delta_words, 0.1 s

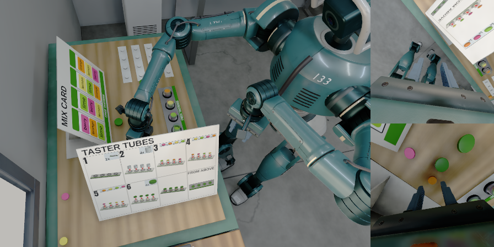R -88 882 429, 0 100 0, 38 0 92, 41. L 234 702 378, 0 100 0, -76 0 65, 42. Base. Camera 945, 8 86 50, 100 -9 0

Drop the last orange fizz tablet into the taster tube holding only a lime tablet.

R left 1 down 4 tipaway 0 L right 0 B500500500
